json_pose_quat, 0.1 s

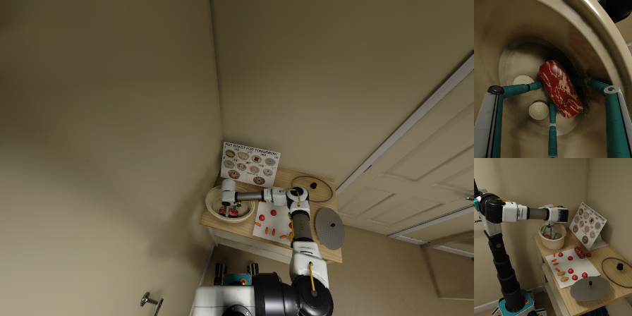R 485 49 47, -6 1 -100, -35 94 4, 66, tips 0 -35 198, 44 27 200, -28 15 198. Base. Camera 51 -5 1196, 61 0 -79, 0 -100 0
{"arm": {"position": [0.485, 0.049, 0.047], "rotation": [0.029, 0.176, -0.984, -0.013], "gripper": 0.066, "thumb": [0.000, -0.035, 0.198], "index": [0.044, 0.027, 0.200], "middle": [-0.028, 0.015, 0.198]}, "base": [0.000, 0.000, 0.000]}

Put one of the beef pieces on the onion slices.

{"arm": {"position": [0.487, 0.046, 0.082], "rotation": [0.030, 0.185, -0.982, -0.013], "gripper": 0.094, "thumb": [0.000, -0.047, 0.199], "index": [0.056, 0.032, 0.199], "middle": [-0.041, 0.024, 0.199]}}
